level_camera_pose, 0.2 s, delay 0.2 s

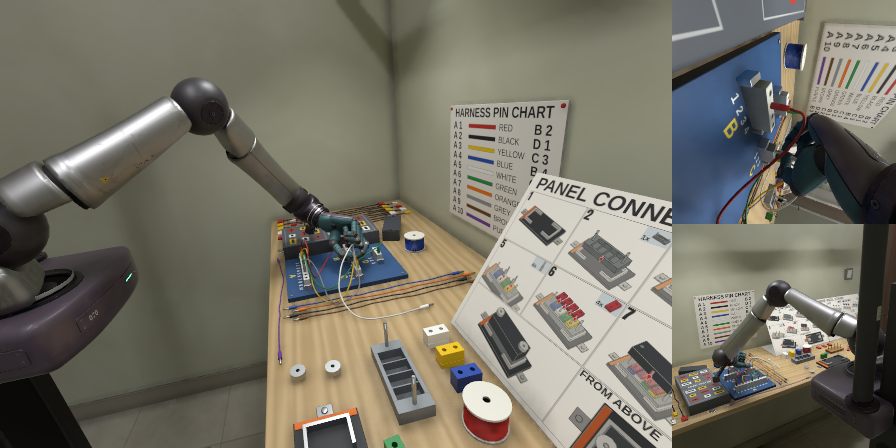R 2 355 689, 15 57 -80, 98 -1 18, 0, tips 15 41 106, 18 57 109, 6 45 63, -10 43 56, -22 42 51. Base. Camera 405, -4 35 94, 99 12 0
R500589422515557420598499518000t500500500i500500500m500500500r500500500l500500500 B500500500

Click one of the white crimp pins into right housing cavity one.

R500590422515558420598500518000t504517488i504480487
